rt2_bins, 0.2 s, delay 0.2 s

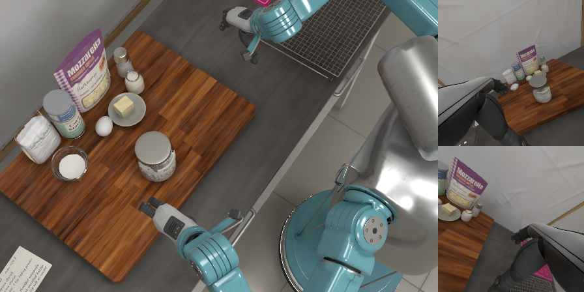R 520 -3 283, 0 0 -100, 95 -31 0, 96, tips 15 -12 123, 21 106 124, 4 106 125. L 375 425 290, 11 -26 -96, -99 -13 -8, 96, tips 15 21 118, 21 -115 119, 4 -115 120. Camera 142 612 1395, 22 -31 -93, -81 -58 0

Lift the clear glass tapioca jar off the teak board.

0 120 121 122 129 127 99 0 128 128 128 128 128 128 128 128 128 143 124 106 104 119 139 0 128 122 130 128 128 128 128 129 129
